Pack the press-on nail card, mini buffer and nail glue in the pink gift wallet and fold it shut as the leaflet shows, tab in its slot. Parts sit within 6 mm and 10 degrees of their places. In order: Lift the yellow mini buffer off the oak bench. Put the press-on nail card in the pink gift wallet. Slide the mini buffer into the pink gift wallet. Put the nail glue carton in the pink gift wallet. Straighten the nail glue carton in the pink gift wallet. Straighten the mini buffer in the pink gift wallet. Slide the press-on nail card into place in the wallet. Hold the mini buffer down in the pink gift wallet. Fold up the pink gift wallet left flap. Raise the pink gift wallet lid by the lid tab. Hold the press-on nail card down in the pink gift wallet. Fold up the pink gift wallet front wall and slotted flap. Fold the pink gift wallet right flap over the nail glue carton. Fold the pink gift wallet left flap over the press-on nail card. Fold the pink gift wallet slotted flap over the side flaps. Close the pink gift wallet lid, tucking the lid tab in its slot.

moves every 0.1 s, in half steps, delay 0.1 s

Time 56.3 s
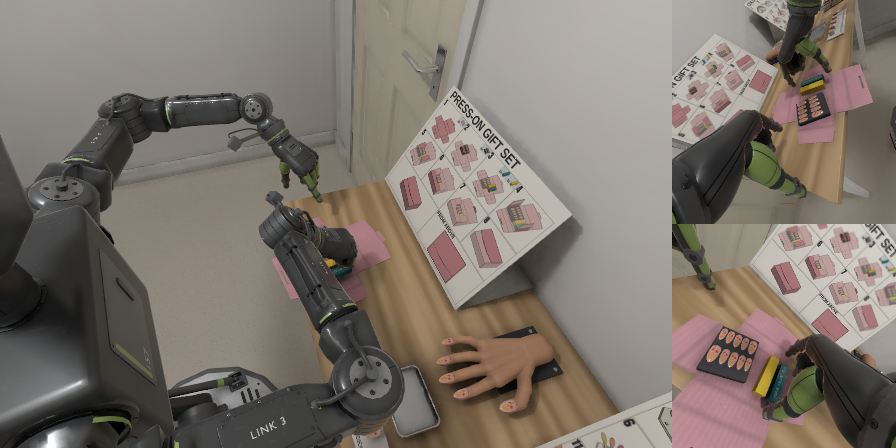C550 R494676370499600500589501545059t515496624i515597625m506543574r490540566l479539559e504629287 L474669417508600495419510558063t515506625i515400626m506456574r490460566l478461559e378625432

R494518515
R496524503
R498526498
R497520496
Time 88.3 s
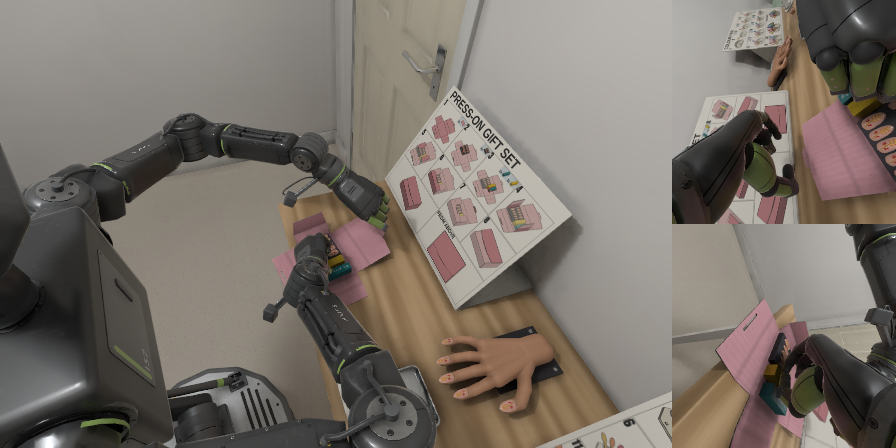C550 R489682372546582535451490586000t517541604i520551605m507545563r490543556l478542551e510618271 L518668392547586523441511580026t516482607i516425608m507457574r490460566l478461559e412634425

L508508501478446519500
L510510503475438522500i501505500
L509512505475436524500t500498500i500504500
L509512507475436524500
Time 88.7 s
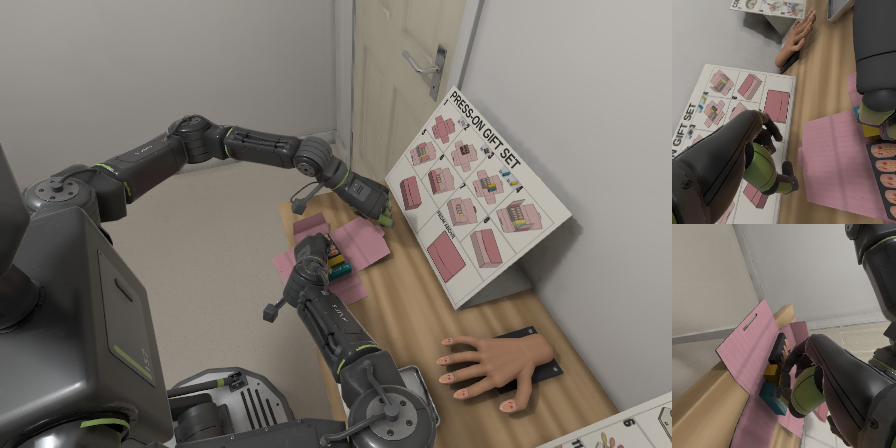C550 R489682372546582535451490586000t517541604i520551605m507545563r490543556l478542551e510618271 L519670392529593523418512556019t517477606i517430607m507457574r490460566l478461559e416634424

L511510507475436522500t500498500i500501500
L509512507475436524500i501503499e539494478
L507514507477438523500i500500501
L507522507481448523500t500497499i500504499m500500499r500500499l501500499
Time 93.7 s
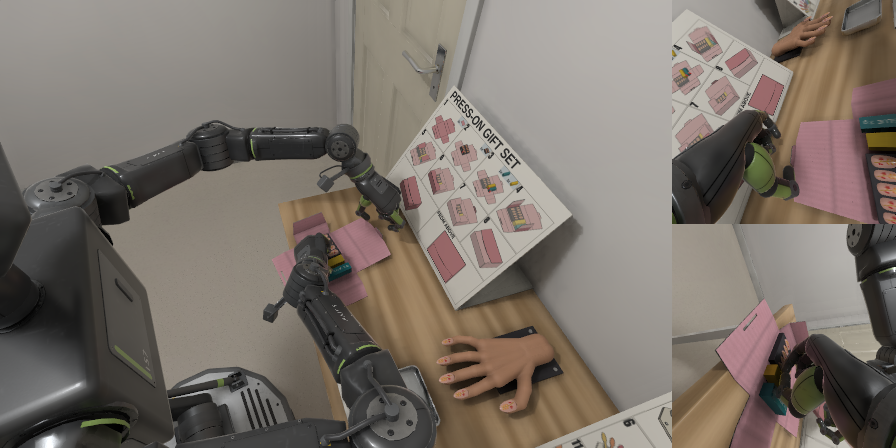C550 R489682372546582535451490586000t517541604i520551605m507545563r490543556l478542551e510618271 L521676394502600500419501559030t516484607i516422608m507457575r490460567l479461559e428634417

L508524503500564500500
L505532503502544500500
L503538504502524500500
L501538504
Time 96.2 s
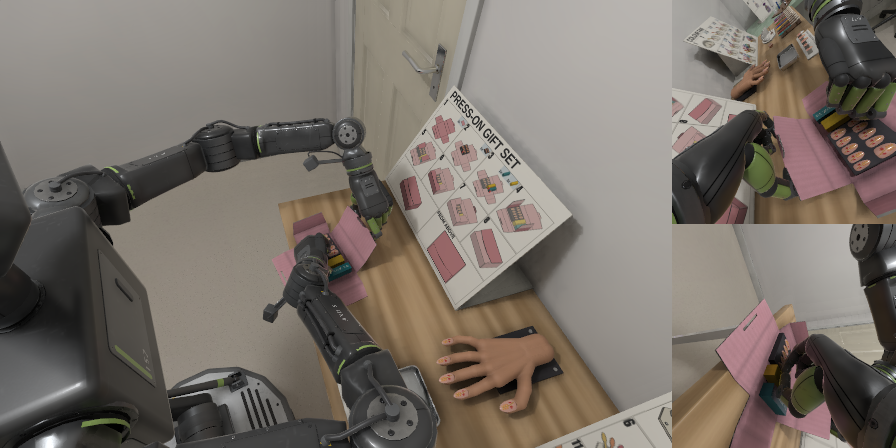C550 R489682372546582535451490586000t517541604i520551605m507545563r490543556l478542551e510618271 L511672388501600500455501590030t516484607i516422608m507457575r490460567l479461559e429633416

L461484481
L463488483
L463492483
L468496484e474496516
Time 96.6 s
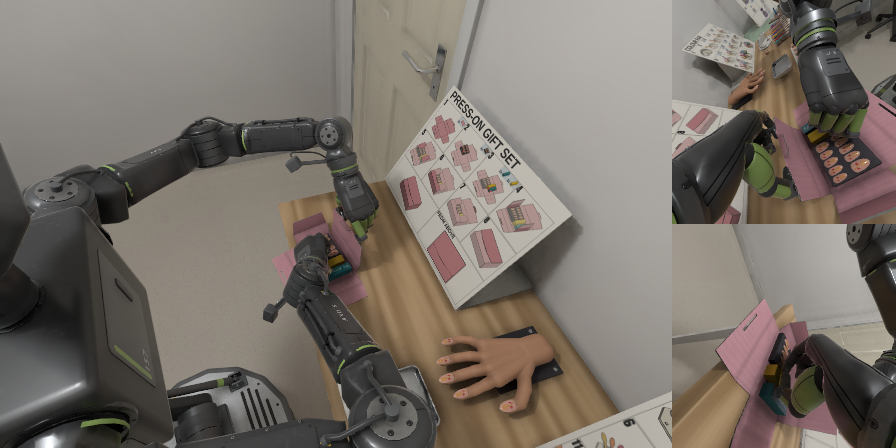C550 R489682372546582535451490586000t517541604i520551605m507545563r490543556l478542551e510618271 L503669384501600500456500590029t516484607i516423608m507457575r490460567l479461559e423634420

L479498491
hold
L498498500
L500498500
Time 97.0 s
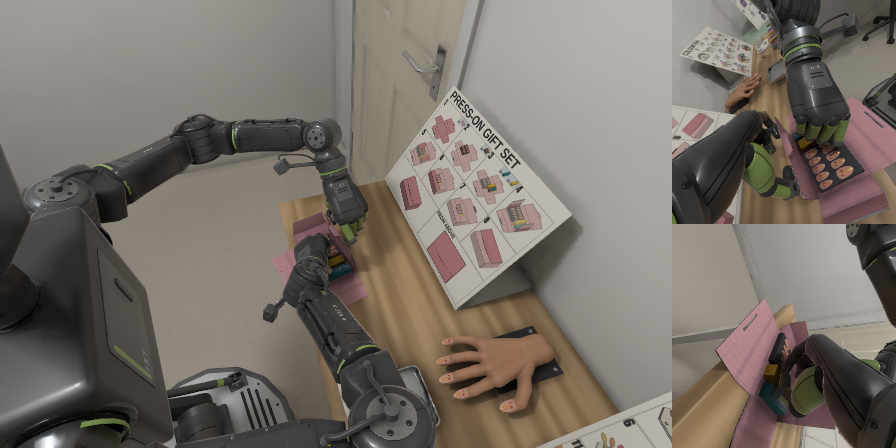C550 R489682372546582535451490586000t517541604i520551605m507545563r490543556l478542551e510618271 L498668382501600500456501590029t516484607i516423608m507457575r490460567l479461559e419633423

hold
hold
L505486503t501495500i501505500
L511472509
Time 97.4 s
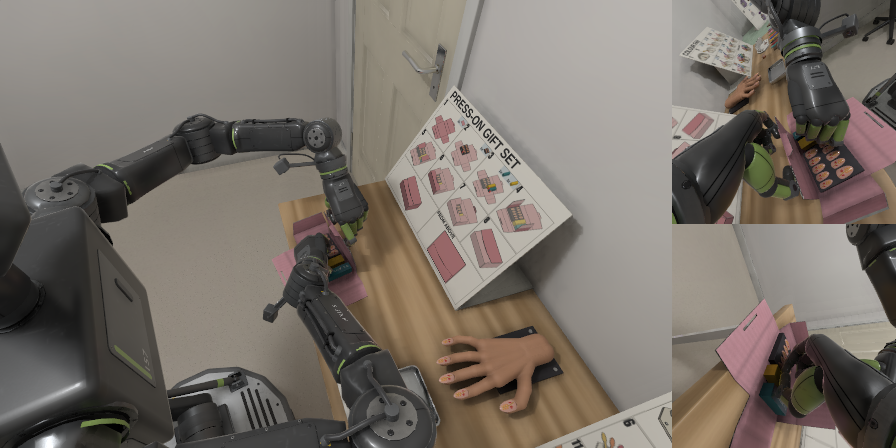C550 R489682372546582535451490586000t517541604i520551605m507545563r490543556l478542551e510618271 L498668382501600499456501590029t516484607i516423608m507457575r490460567l479461559e419633423

L514466510i501505500
R499522494 L512470511t500497500i500505500
R499504494 L499484508498500498500i500505500
R499484492 L486496504496500499500t500498500i500499500
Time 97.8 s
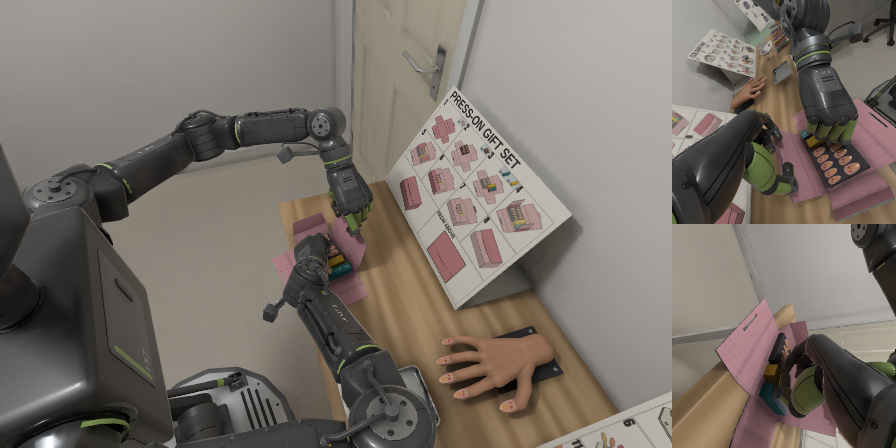C550 R489682372546582535451491587000t517541604i520551605m507545563r490543556l478542551e510618271 L500662385500600499456501590021t517479607i517429608m507457575r490460567l479461559e421630422

R497462490500506502500t504520486i504481486 L478500503495500497500t501497500
R488446489505512507500t504521485i504480485 L476498501494500497500t501496500
R475456483506526517500 L476498501494500497500
R467474478510540529500t505522484i505480484e502538486 L478500501494500497500t501497500
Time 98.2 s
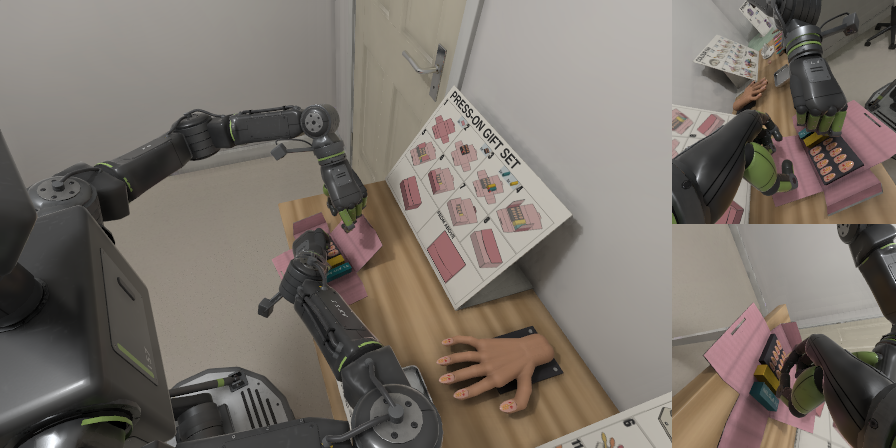C550 R487675370544584532458488590000t517541606i520550607m507545563r490543556l478542551e511615268 L496662386503600495456506590017t517474607i517428608m507457575r490460567l479461559e415632425

R462486475513546533500t505523483e499552492 L480502501494500497500t500497500
R462490475513546533500e494556501 L482506502
R465498481516550526500t505522484e490566514 L486518502498500498500
R470506486519554520500t505521485i505481485e482574529 L494528499
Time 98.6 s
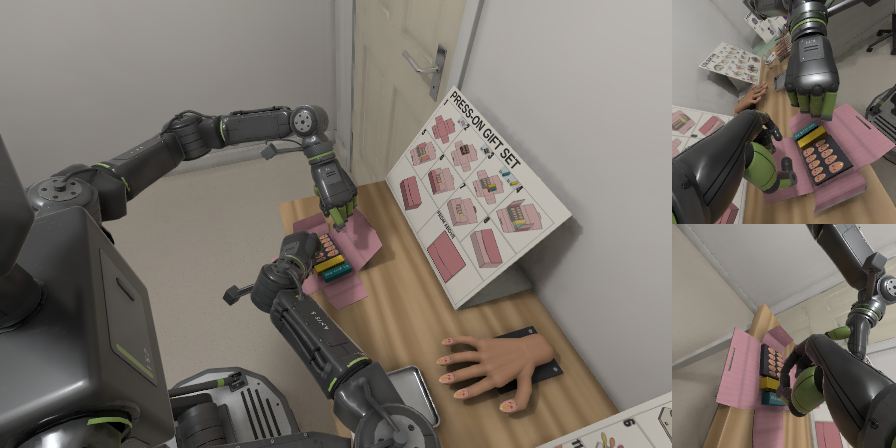C550 R479672365533591526495474596000t517541606i519550607m507545563r490543556l478542551e510628268 L492663386505599491456510589014t517471607i517428608m507457575r490460567l479461559e410634426

R472512488520554515500e475576538 L498536498
R472514488520554513500t504521485i504482485e468574547 L500536500t500495497i501509497m500500498r500500498l500500499
R472514490520554513500t504520486i504483486m500500501r500499500e461572552 L500536498t500499500i500505500m499500500r500500499l500501500
R472514490520556513500r500499501e455568555 L500534498500500500500t500499500i500504501l500500501
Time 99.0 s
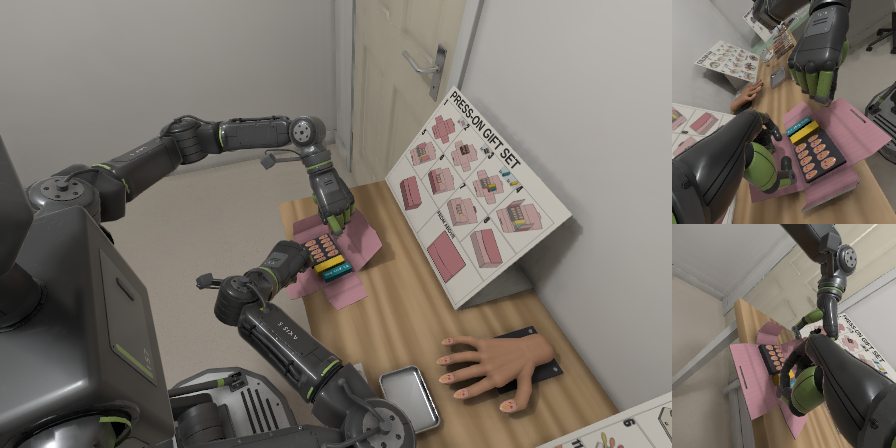C550 R474674363532591527533463587000t517541606i519550608m507545563r490543556l478542551e505640274 L492670387505599490456511589012t517470606i517430607m507457574r490460566l479461559e409637426

R474512489518554514500 L499532496i500503501m500500501r500500501l500500501
R477510491516548512500i504482486l500500501 L497528496i500505500
R485506494509530507500 L497518496t500499500i500505500
R494504497505514503500i504483486 L498506498t500497500i500505500
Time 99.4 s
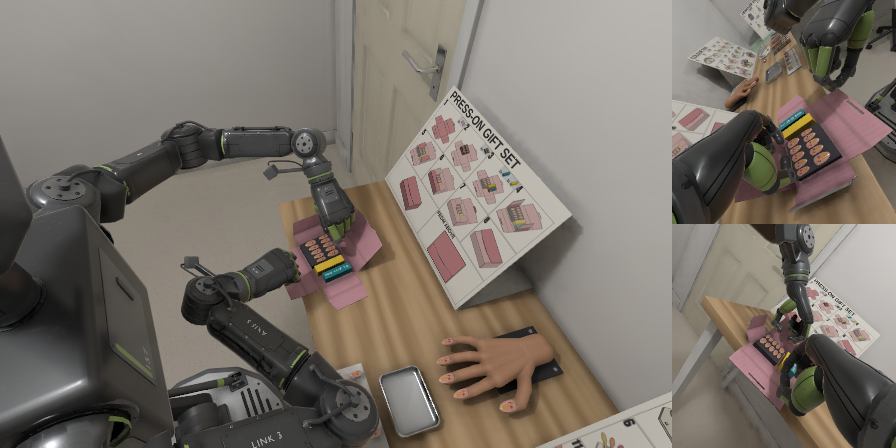C550 R468677361532591527567458561000t517542606i519550608m507545564r490542557l478542551e495654284 L492678386505599490456511589007t517469606i518436608m506457574r490460566l479461560e409640425

R498500498t504519487i504483487l501500500 L500500498i500505500
Rt504519486 Lt500497500i500505500
Lt500498500i500505500
Rt504519487 Lt500498500i500505500
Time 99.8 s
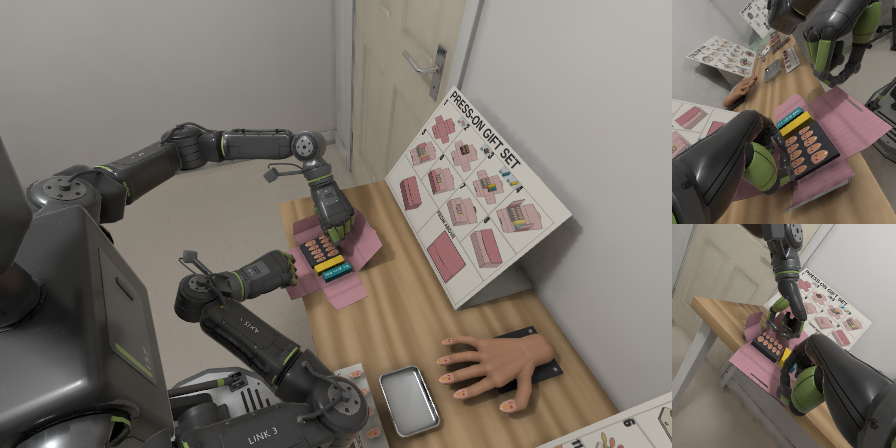C550 R468678361532591527572458556000t517542606i519550608m507545564r490542557l478542552e493656286 L492679386505599490456511589001t517466606i518442608m506457574r490460566l479461560e408640425

Rm500500501 Lt500498500i501505500
Lt501496498i501506497m500500499r500500499l500500499
Rt504518487i504484487 Lt502486492i503513491m500500497r500500497l500500497
L497496496t500497500i500501500m500499500r501500500l501500500
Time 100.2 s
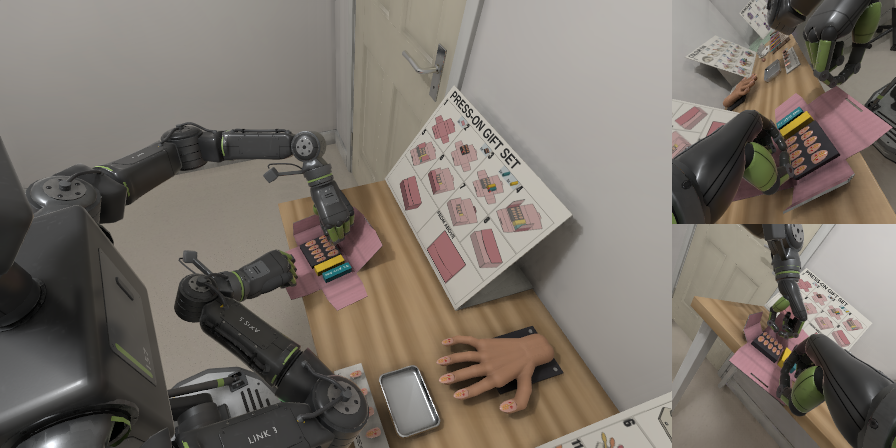C550 R468678361532591526572458556000t517542606i519550608m507545564r490542557l478542552e493656286 L492679386505599490456511589000t517463606i519448608m506457574r490460566l479461560e408640425

Rt504519487i504483487 Lt500498502r500500501
Rt504519486i504483486 Lt500497501l500500501
Ri504483487 Lt500498499i500503499
Lt502489492i503512492m500500498r500500498l500500498
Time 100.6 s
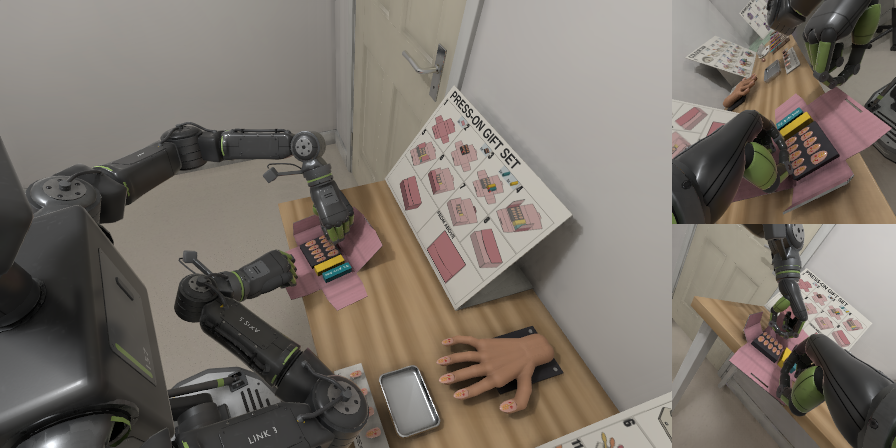C550 R468678361532591526572458556000t517542606i519550608m507545564r490542557l478542552e493656286 L491679386505599490456511589000t517460607i519448608m507456574r490460566l479461559e408640425

Lt503481486i504519485m500500497r500500497l501500497
Rt504519487 Lt504477483i505520483m500500497r500500497
Lm500500497r500500497l501499497
R499508496502500498500t504517488i504485488r500500501l500500501 L500506498m500500497r500500497
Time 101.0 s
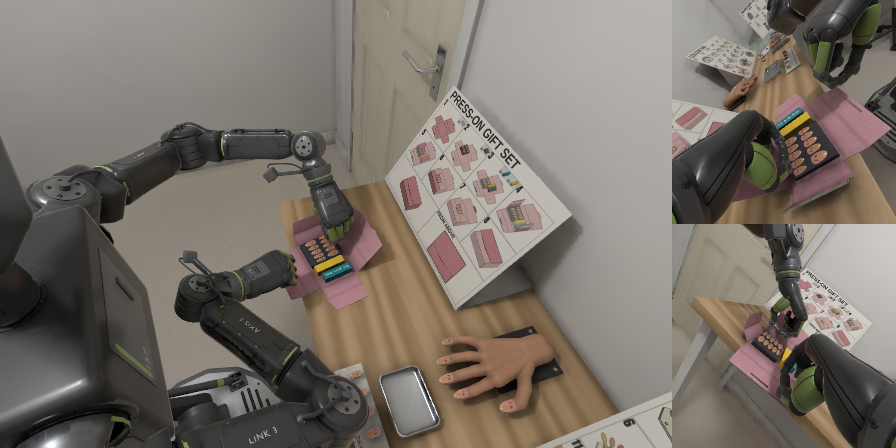C550 R468678361532591526572458556000t517542606i519550608m507545564r490542557l478542552e493656286 L491679386505599490456511589000t517459606i520450607m507456571r490460563l479461557e408640425

R501526494505498493500t502506494i501496494m500499503r500500502l501498502 L501520496i505520483m500500497r500500497l500500498
R503538494507498491500t501493500i499510499m500499504r500498506l500499503e502508486 L501528496500498500500m500500497r500500497l500500498
R503536495507500491500t501486501i498516500m500499508r500499504l500499504 L501526496m500500497l500500498
R502528498505500493500i498514502m500500505l500500504 L499522496m500500497r500499498l500499498
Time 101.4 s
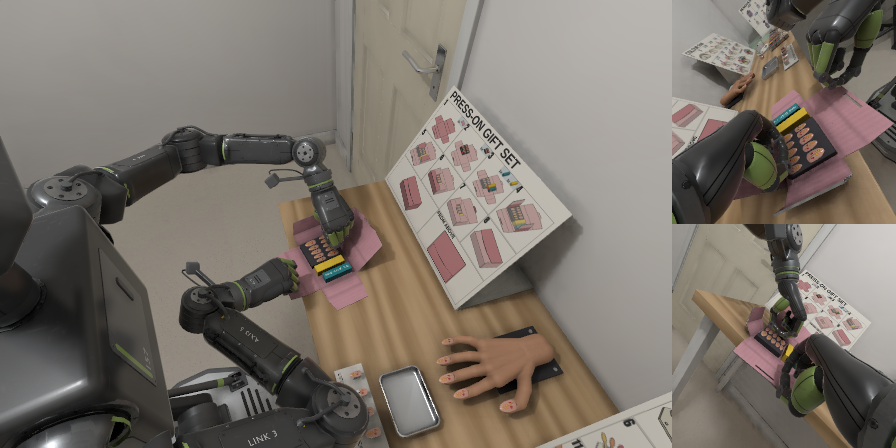C550 R468684360536588530569453555000t517539605i519556606m507544568r490541561l478540554e493657284 L492684386505599490455511589000t517459606i519450607m507456567r490460559l479460554e408642424

R502526498503500495500m499501504r500500502e492518489 L499520496m500500497r500499498
R506520501504500497500t500497500m500500503r500500502e492520485 L500526498l500499499
R513510506500500500500m500500502r500500502l500500501e496516484 Lm500499498r500499499l500499499
R519502507498500502500r500500502e501506490 Li505520484l500499499
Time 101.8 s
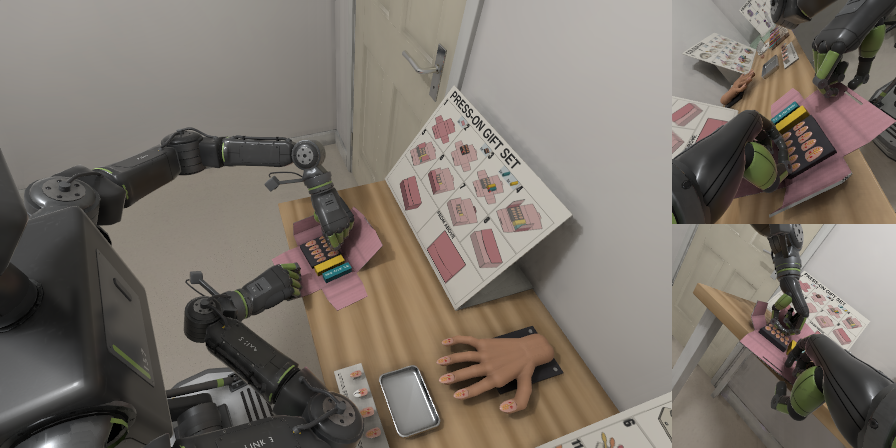C550 R469689361539586532567449554012t517528607i517567608m506544574r490541564l478540558e492661281 L492684386506599490455512589000t517459606i519449607m507456564r490459557l478459552e408643424

R519500509499500504500e503500494 Lr499499499
R517500508495500507500r500499501l501499501 Lr499499499
R511500505486500516500r500499501 Lr499499499
R506498501481500525500 Lr500499499
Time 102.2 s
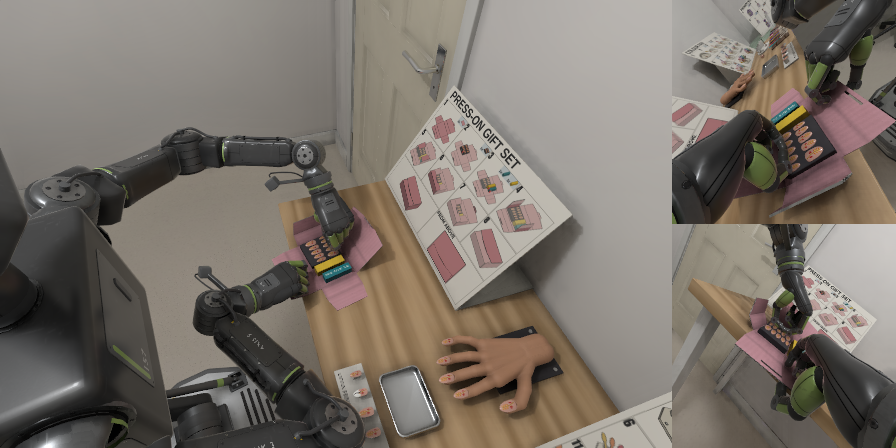C550 R472689362533590527571457556013t518527607i517567607m506544574r490540566l479539559e492661280 L492684386506599490455511589000t517459606i519449607m507455563r490458556l478458551e408643424

R504498501479500527500
R505498503479500527500e509484509 Lr500499500
R504498501480500529500t500501499e514476512
R504498501478500529500i500500502
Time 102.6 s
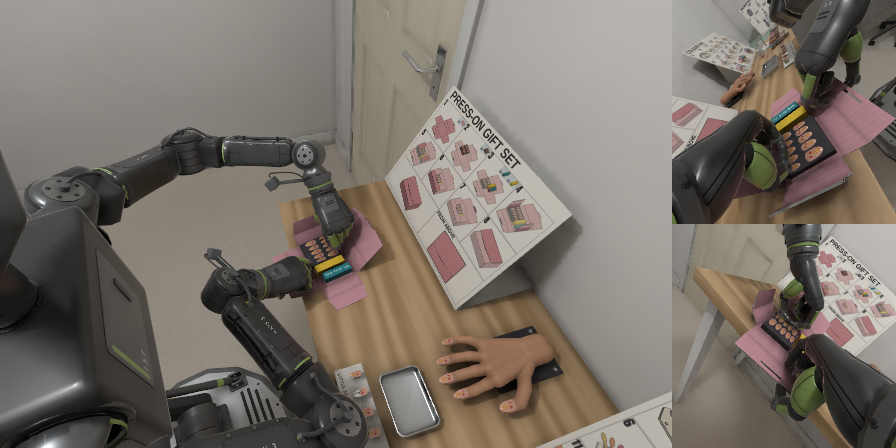C550 R472689362517598514577478561014t518526607i518566606m506544574r490540566l479539559e493659281 L492684386506599490455511589000t517459605i519449607m507455563r490457556l478458551e408643424

R504496501477500527500
R504496501479500527500
R504496501479500527500t499502498i499501502
R504496499483500523500
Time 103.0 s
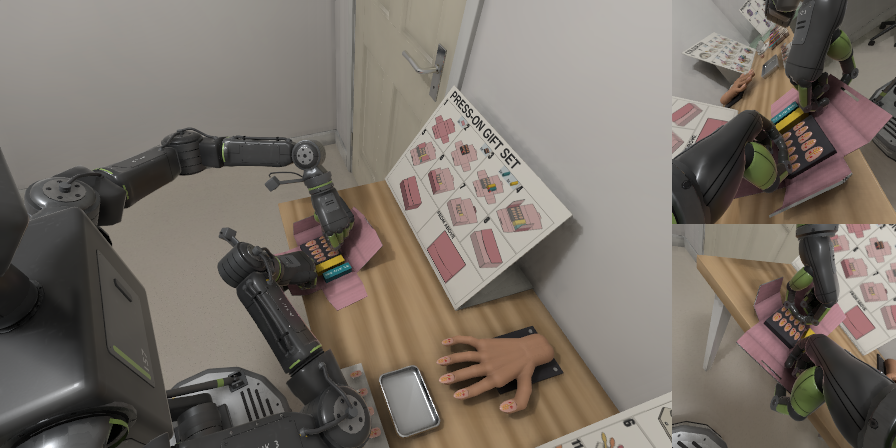C550 R472688362496600498578504562013t517526607i518566607m506544574r490540566l479539559e494656283 L492684386506599490455511589000t517459605i519449607m507455563r490457556l478458551e408643424

R504498499490500514500i499501502
R504502499i499501502
hold
Rt500501499i499502502
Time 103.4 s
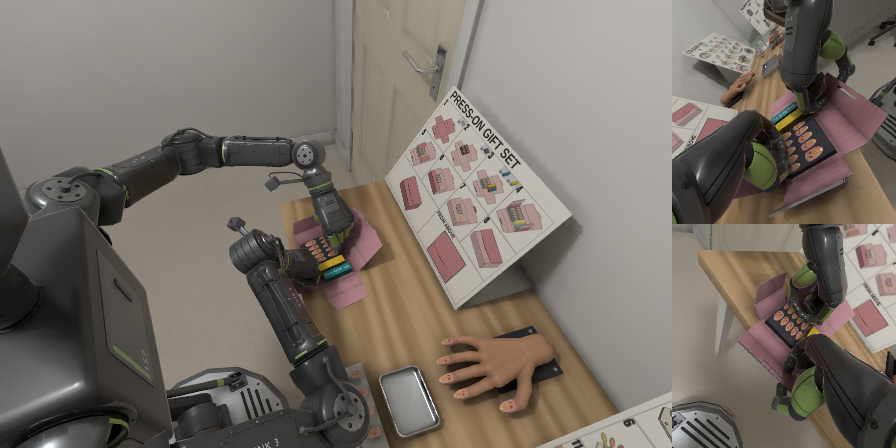C550 R472687362488599492578514562012t517527606i517566607m506544574r490540566l479539559e494656285 L492684386506599490455511589000t517459605i519449607m507455563r490457556l478458551e408643424

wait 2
R506504499500500498500t501505500i501496501
R510502499
R512502498502500498500t501504500i501495500
R512502498503500495500t500499499i500495500
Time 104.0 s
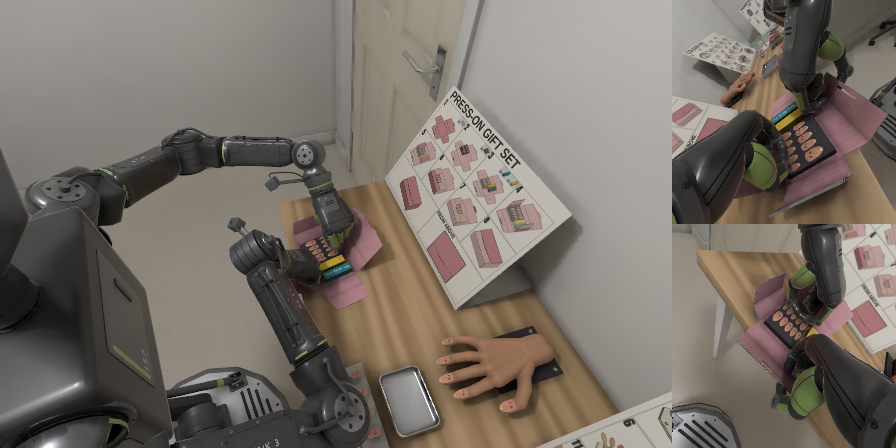C550 R473687362489599493578513562009t518529607i518563608m506544574r490540566l479539559e494655285 L492684386506599490455511589000t517459605i519449607m507455563r490457556l478458551e408643424

R512502498503500495500i500495500
R514502498503500495500t499500499i499500501
R514502500503500495500t500510496i501495497m500500499r500500499l500500499
R512502502503502494500t501518492i502489493m500500497r500500497l500500497
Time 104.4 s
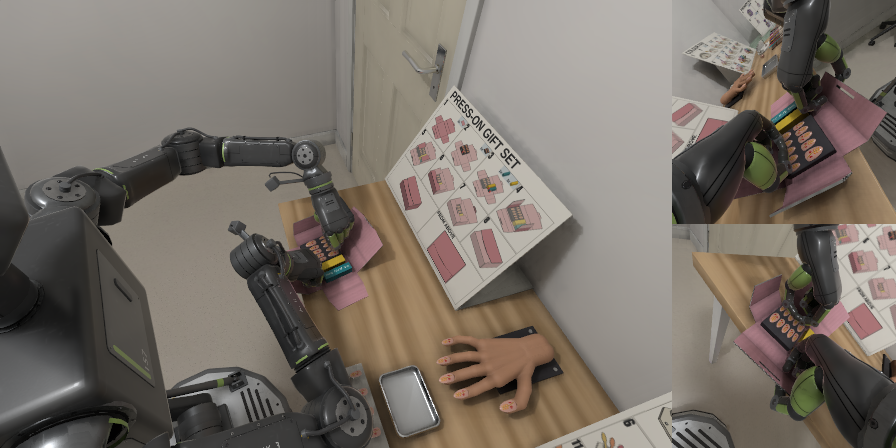C550 R474687362493600496578508563007t518528607i519557606m506544574r490540566l479539559e495656283 L492684386506599490455511589000t517459605i519449607m507455563r490457556l478458551e408643424

R510502501t502523488i503485490l501500497
Rt502518490i503488493m500500497r500500497e504494499
Rt502517492i503486493m500500497r500500497l501501498
Ri503485492m500500497l501501498
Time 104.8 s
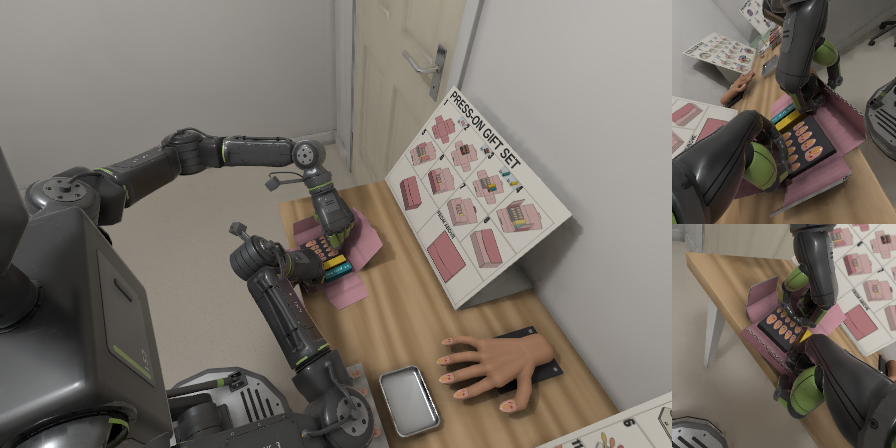C550 R476687363496600497578505562000t518538603i519553604m507544570r490540563l479539556e495655283 L492684386506599490455511589000t517459605i519449607m507455563r490457556l478458551e408643424

Rt502515493i504484491m500500497r500500497l500500498
Rt502516491i504483489m500500497l500500498
Rt502517490m500500497r500501497l500500498
hold
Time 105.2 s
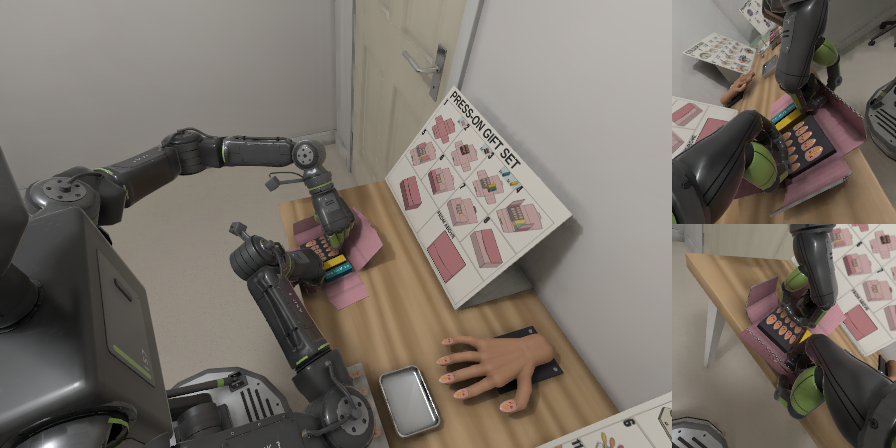C550 R476687363496600497578505562000t518538605i519552606m507544567r490540560l479540554e495655283 L492684386506599490455511589000t517459605i519449607m507455563r490457556l478458551e408643424

R500498498503498495500i504484487m500500497r500501497l500501498
R497488496514498482500
R497478496515500480500
R499472496511500488500i504483486m500501498r500501499l500501499
